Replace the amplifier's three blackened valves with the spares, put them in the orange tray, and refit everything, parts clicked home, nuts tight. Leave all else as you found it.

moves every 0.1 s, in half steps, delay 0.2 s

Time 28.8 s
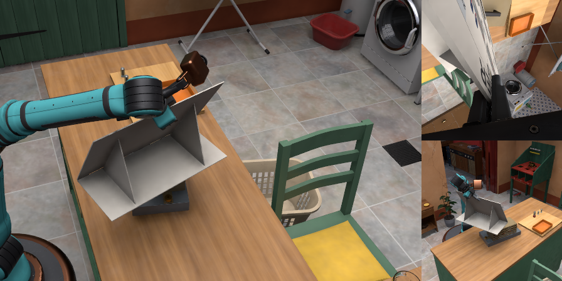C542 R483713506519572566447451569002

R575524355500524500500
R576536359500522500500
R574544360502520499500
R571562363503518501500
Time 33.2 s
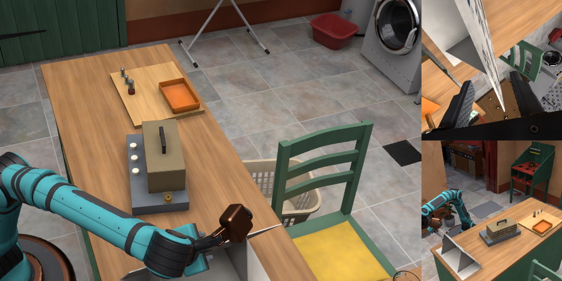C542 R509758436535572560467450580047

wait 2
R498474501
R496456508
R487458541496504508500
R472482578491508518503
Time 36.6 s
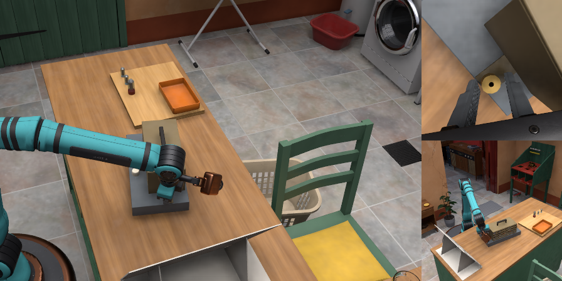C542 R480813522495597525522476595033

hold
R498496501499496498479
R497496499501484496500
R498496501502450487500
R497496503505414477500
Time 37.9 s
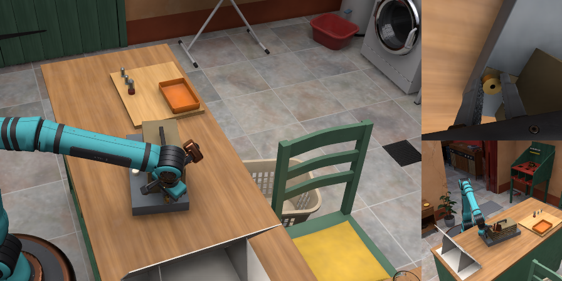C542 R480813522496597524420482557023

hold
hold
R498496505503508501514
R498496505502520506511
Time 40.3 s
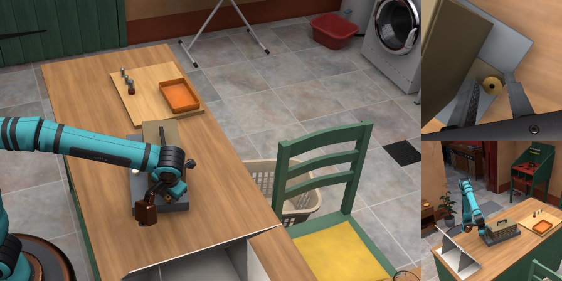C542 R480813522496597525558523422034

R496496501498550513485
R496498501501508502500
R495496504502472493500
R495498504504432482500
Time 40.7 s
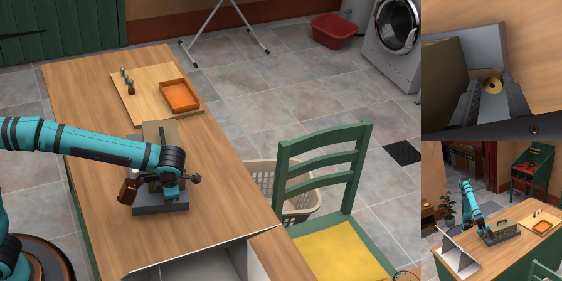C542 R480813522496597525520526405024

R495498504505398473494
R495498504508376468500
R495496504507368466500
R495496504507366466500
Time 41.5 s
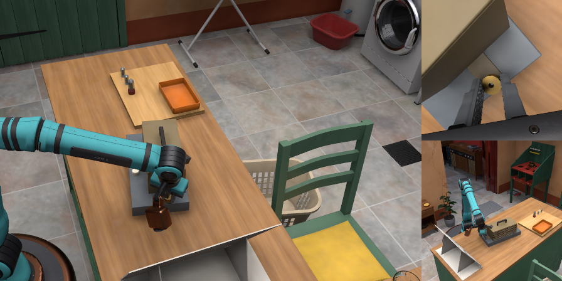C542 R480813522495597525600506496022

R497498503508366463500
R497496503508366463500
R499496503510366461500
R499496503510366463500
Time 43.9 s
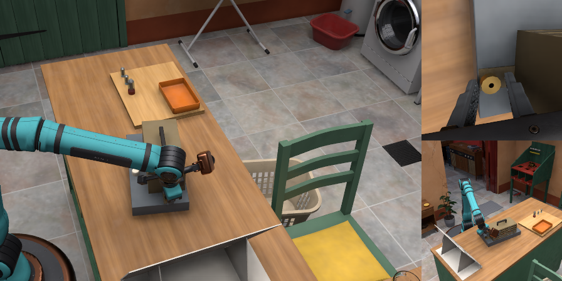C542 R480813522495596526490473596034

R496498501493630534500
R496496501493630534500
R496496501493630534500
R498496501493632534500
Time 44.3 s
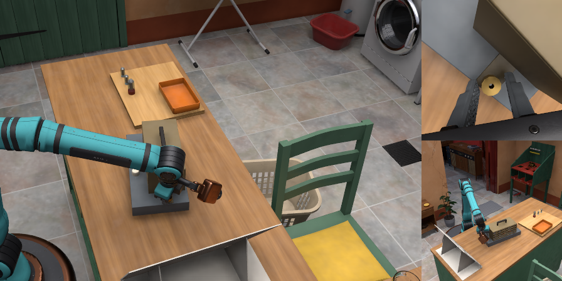C542 R479813522496596526565483574034

R498496501493632534500
R498498501494632536500
R497498499494630536500
R497498499494630536500
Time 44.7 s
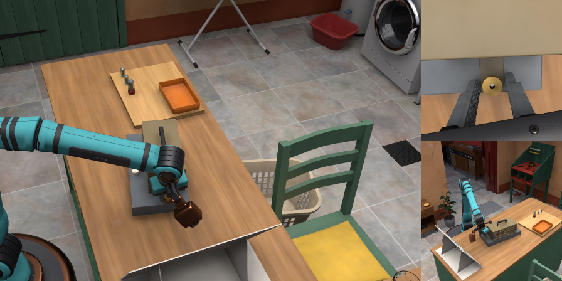C542 R479813522496597526599500516034

R498496501494630536500
R498496501494630536500
R498498501494630536500
R500500500495622534500
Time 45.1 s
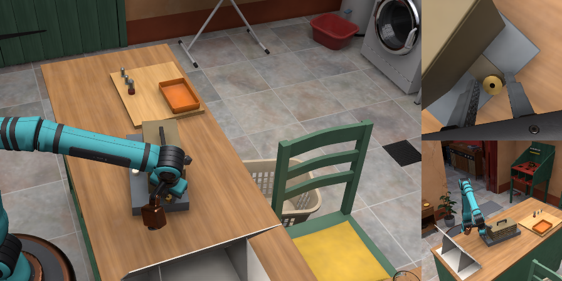C542 R479813522496597526573520435034

R498498501496590525500
R498498501498550513485
R498498501501508502500
R497496503502474493500
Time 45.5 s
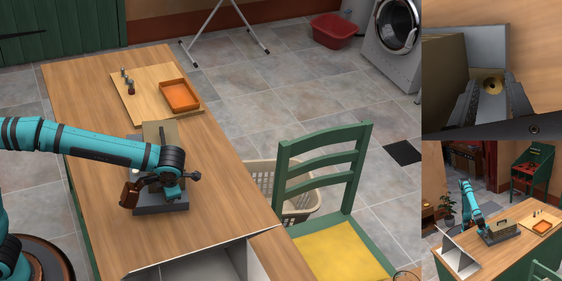C542 R480813522496597525521525406024

R497496503502432482500
R498496505505398473494
R496496506508376468500
R495496504509368465500
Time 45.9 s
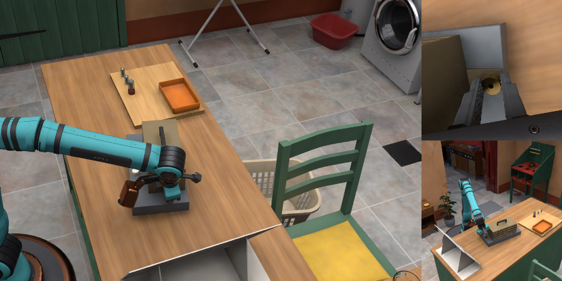C542 R480813522495597525542524412024

R495496504508366463500
R495496504506366464500
R497496503506366464500
R496498501506366464500
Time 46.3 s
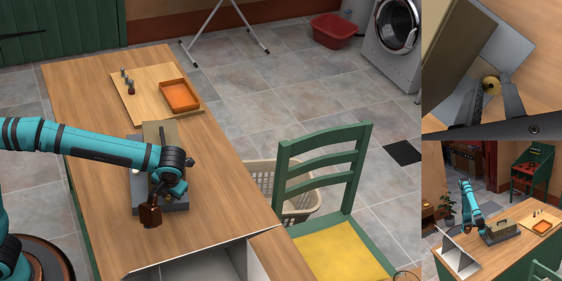C542 R480813522495597525597511477023

R498498501509366465500
R499498503508368463500
R499498503508368463500
R501498502510368461500
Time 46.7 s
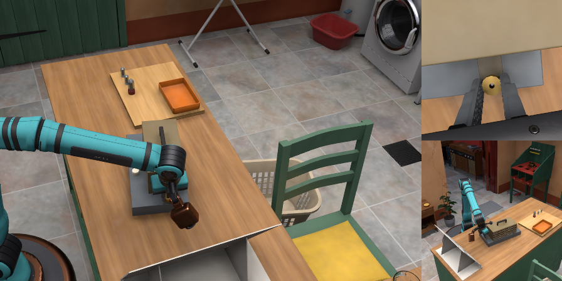C542 R479813522494597525590494544023

R501498502510368463500
R501498502510368463500
R499496503510368463500
R499496504510366463500
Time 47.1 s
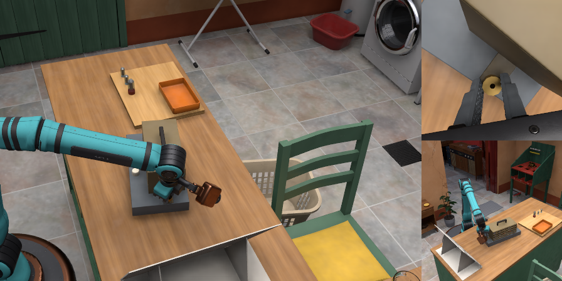C542 R479813522494597524521478595023

R499496504511366464500
R498494505511366464500
R498494505510380469500
R498494505507420478500
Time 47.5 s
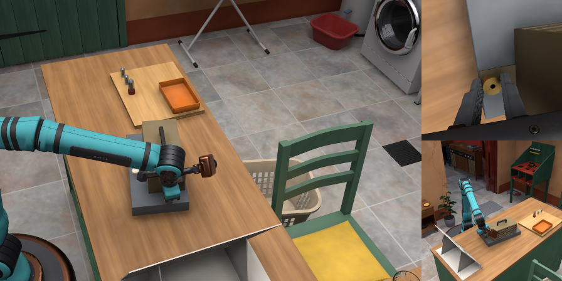C542 R479813522495597524452477585023

R498494505505460490500
hold
hold
hold
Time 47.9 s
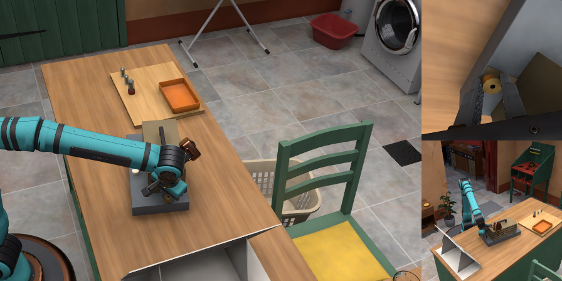C542 R480813522496597525418482555023

R498494505503506501514
R498494505502520506511
R498496505499556515500
R498498501498592524500
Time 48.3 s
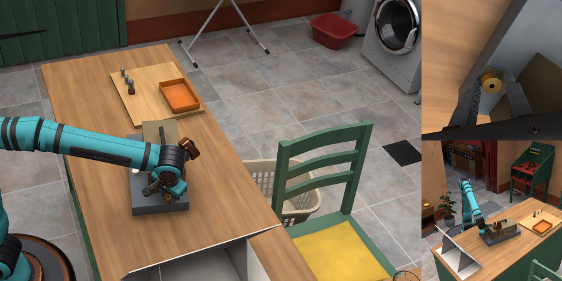C542 R480812523495597525422481560034

R498498501495618529500
R496498499494628532500
R496498499493632534500
R496498499493632534500
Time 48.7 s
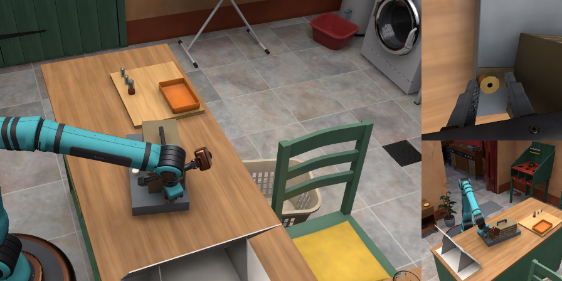C542 R480812523496596526471474592034

R496498501493632534500
R496498501493630534500
R497496499493630534500
R497496499493630534500
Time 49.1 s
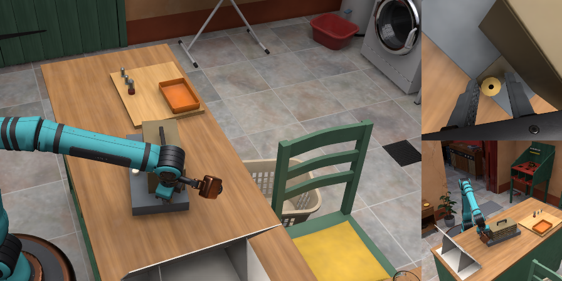C542 R479813523496596526557481580034

R497496499493632534500
R498496501493632534500
R498496501494632536500
R498496501494630536500
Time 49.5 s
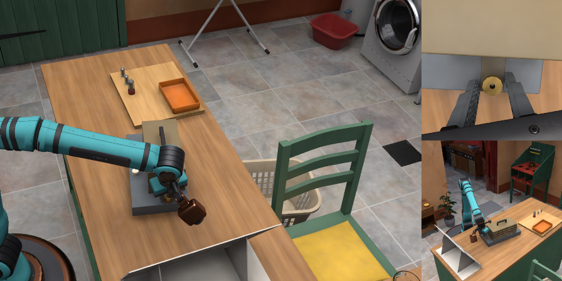C542 R479812522496597526597497525034

R498498501494630536500
R498498501493630534500
R498498501493630534500
R498498501493630534500
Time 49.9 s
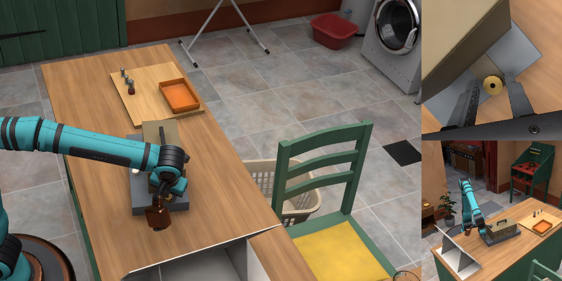C542 R479812522496597525585517450034

R497498499495622534500
R497498499498590524500
R497498499498550513485
R498498501501508502500
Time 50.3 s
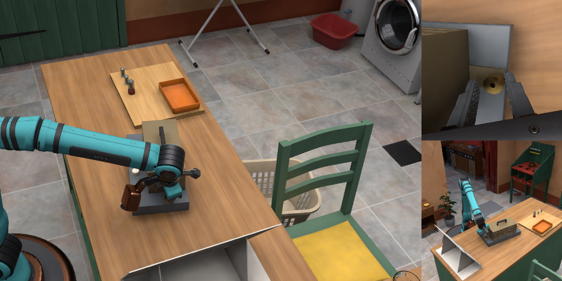C542 R479813522496597525524526406034

R498498501502474493500
R497496503504432482500
R497496503505398473500
R498496505506376468494
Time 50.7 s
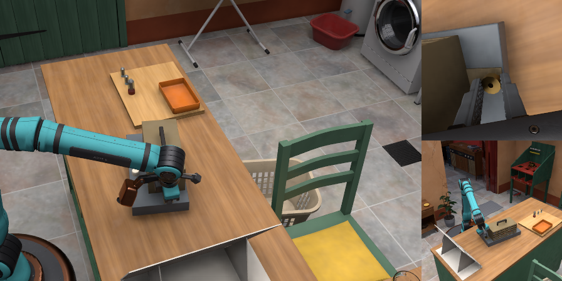C542 R480813522496597525542525413024

R498496505507368466500
R498496505506368464500
R498496505508368463500
R497496503508366463500
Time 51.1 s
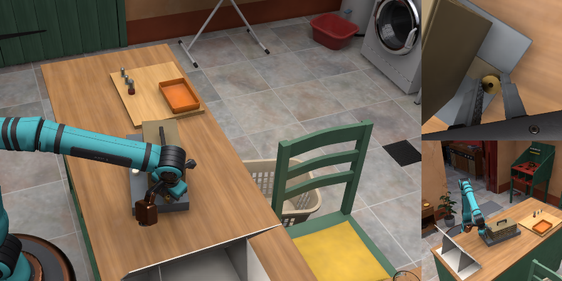C542 R480812522495597525594513468023

R497496503507366466500
R497498503506366464500
R497498503508368463500
R499498503510366463500
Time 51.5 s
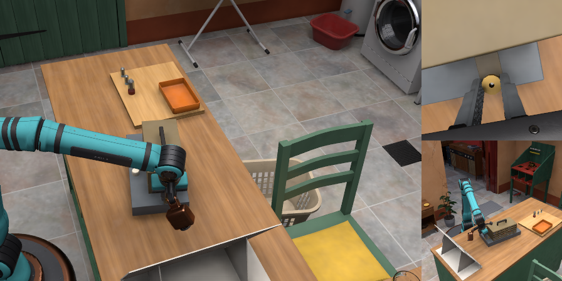C542 R479812522494597524590494544023

R499496503510366463500
R499498503510366463500
R499498504510368463500
R499498504510368463500
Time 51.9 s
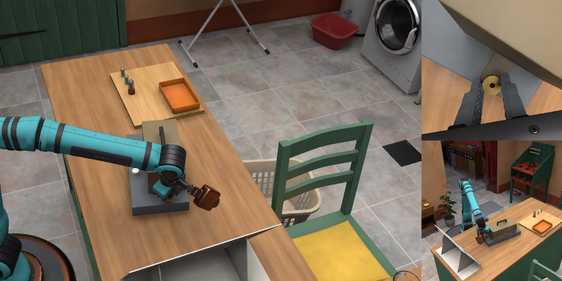C542 R479812522495597524531479593023

R499498504511366464500
R498498505511366464500
R498498505511366464500
R498498505510380469500
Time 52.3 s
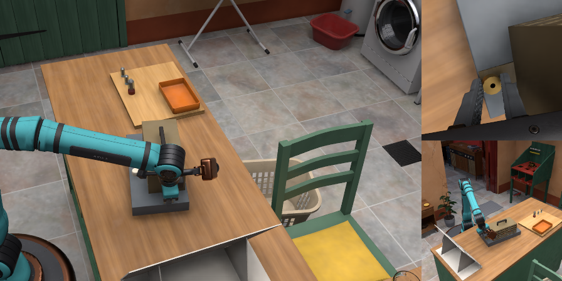C542 R479812522495597524453477585023

R498498505507418478500
R496498506505458490500
hold
hold
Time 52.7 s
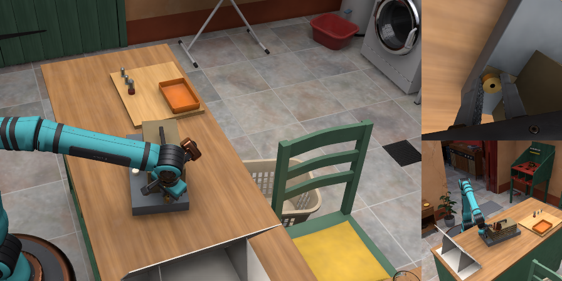C542 R480812522496597524418483555023

hold
R496500506503506503515
R496500506502520506511
R498500505499556515500
R500498500496592525500
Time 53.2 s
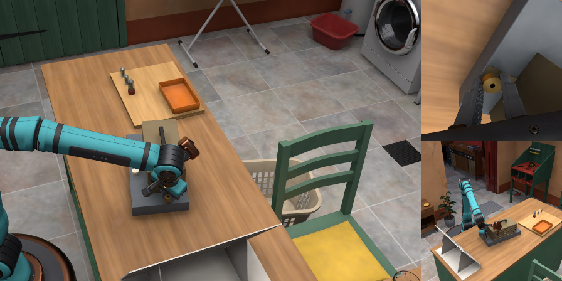C542 R479812522496597525420482558034

R500496500496618531500
R498496501495628534500
R496496501495630534500
R496498501493630534500
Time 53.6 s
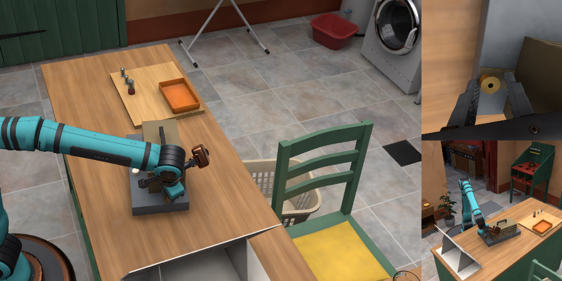C542 R480812523495597526462475589034

R498498501493632534500
R498498501493632534500
R498498501493632534500
R498496501493630534500
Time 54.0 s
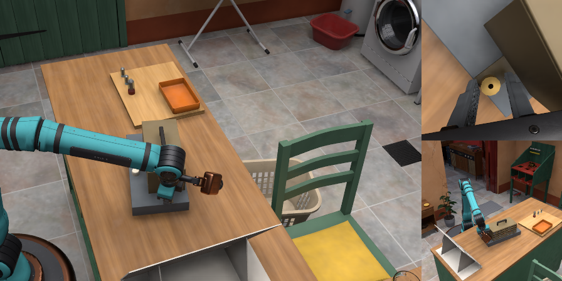C542 R480812523495596526549479585034

R498496501493630534500
R498496501493630534500
R498498501493630534500
R498498501494630536500
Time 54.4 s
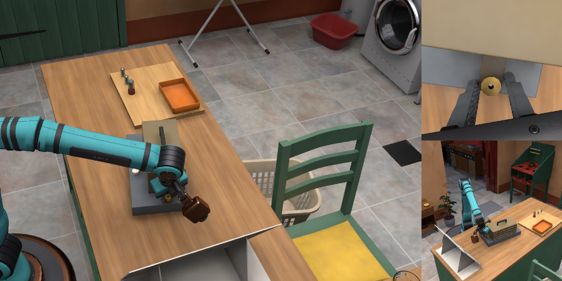C542 R480812523496596526597497525034

R496498501494632536500
R496496499494632536500
R496496499494632536500
R496498499494630536500
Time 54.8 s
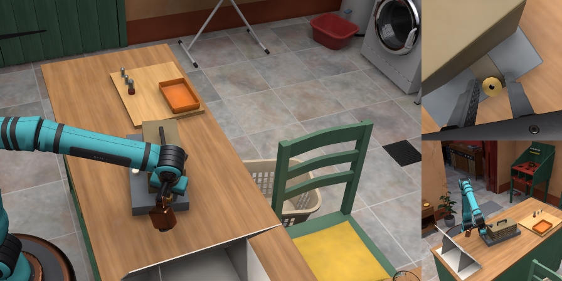C542 R480812523496597526585517450034

R497498499495622534500
R498498501496590525500
R498496501498550513485
R498498501501508502500
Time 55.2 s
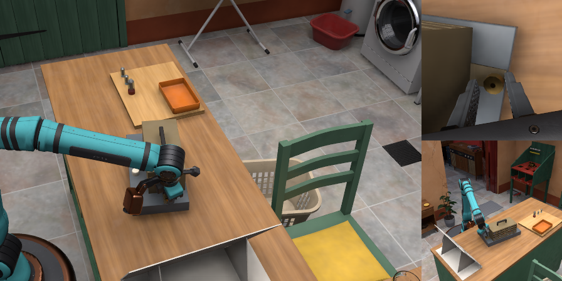C542 R479812522496597525528525407034

R497498499502472493500
R497496503504432482500
R497496503505398473500
R497496503507376466494
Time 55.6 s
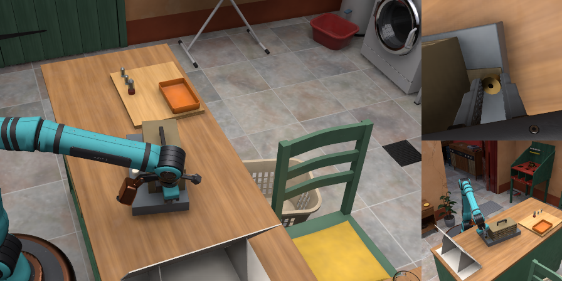C542 R480812522495597525529525408024

R497496503506368464500
R497496503506366464500
R497496503506366464500
R497496503506366464500
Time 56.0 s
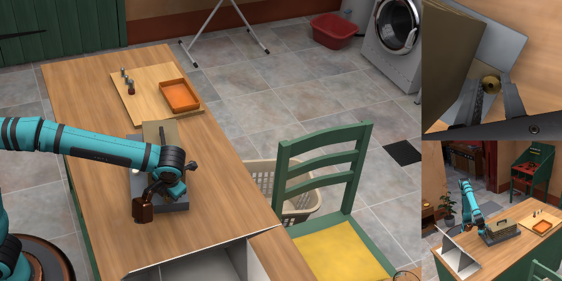C542 R480812522495597525585517450023

R497498503506366464500
R497498503506368464500
R499498503508368463500
R499498503510366463500
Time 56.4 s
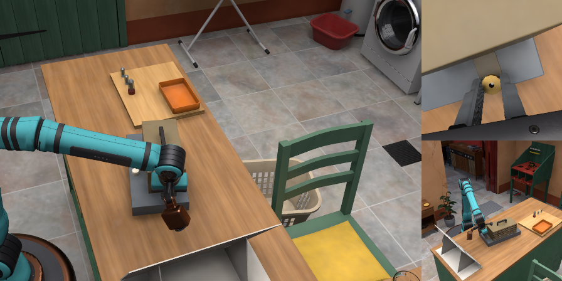C542 R479812522495597524594497535022

R499496503510366463500
R499498503510366463500
R499498504510366463500
R499498504510366463500
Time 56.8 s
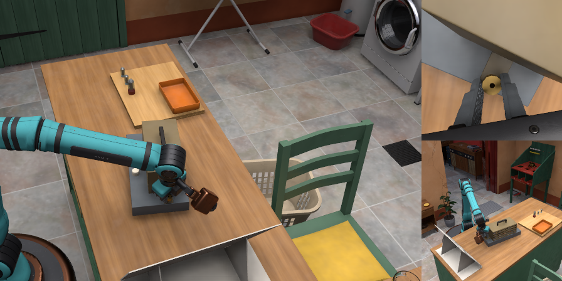C542 R479812522494597524540480589023

R499498504510366463500
R500498506511368464500
R500498506511368464500
R498500507510380469500
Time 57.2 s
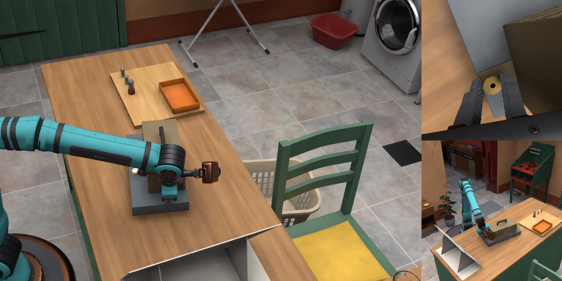C542 R479812522495597524471476593023

R498500505507418478500
R498500505505458490500
hold
hold
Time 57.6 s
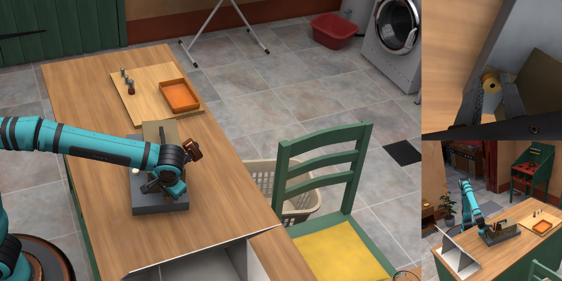C542 R480812522496597524420482557023

hold
R498500505503506501515
R498500505502520506511
R498500505499554515500
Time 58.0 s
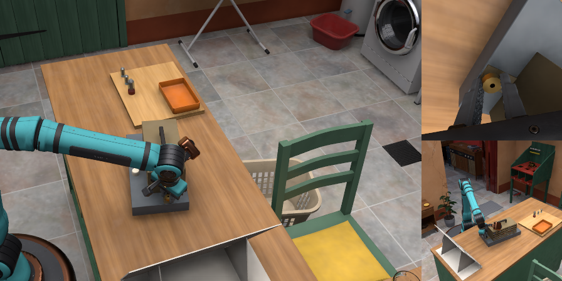C542 R480812522496597524418482555023

R498498501498592524500
R498496501495618529500
R497496499494628532500
R498496501493630534500
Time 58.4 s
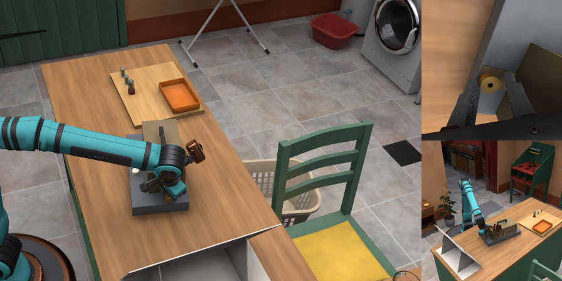C542 R480812523495596526453475584034

R498498501493632534500
R498498501493632534500
R496498499493632534500
R496496499493630534500
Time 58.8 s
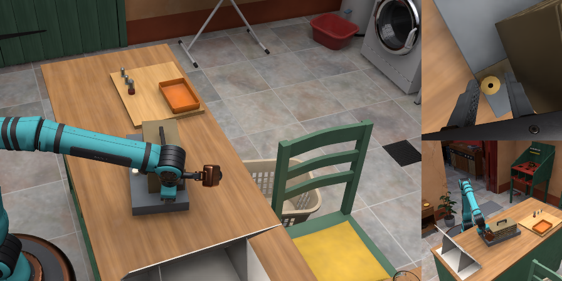C542 R480812523495596526521476595034

R498496501493630534500
R498496501493630534500
R497498499493632534500
R496498499493632534500
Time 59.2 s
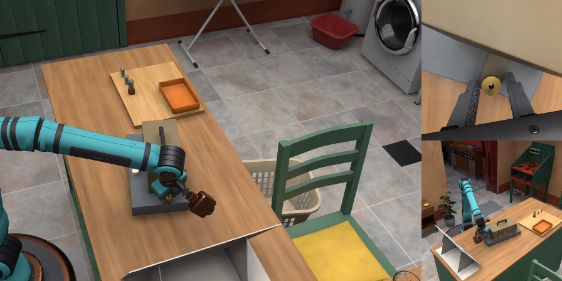C542 R480812522496597526590492544034

R496498499494632536500
R496498501494630536500
R498498501494630536500
R499498503494630536500
